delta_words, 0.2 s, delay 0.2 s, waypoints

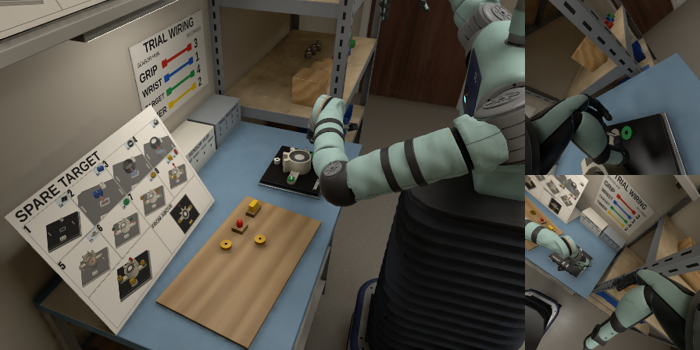R 350 278 1019, 30 94 -18, -81 34 47, 81, tips 13 -10 103, 18 89 104, 3 90 105. L 153 662 997, -5 100 0, 20 1 -98, 18, tips 13 -18 90, 14 -61 91, 5 -37 63. Base. Camera 712, 0 61 79, 100 0 0

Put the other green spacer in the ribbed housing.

R right 0 tipleft 1t500500500i500500500m500500500 L down 14 away 1 tipnear 1 cw 10 open 1t500500500i500499500m500500500 B500500500
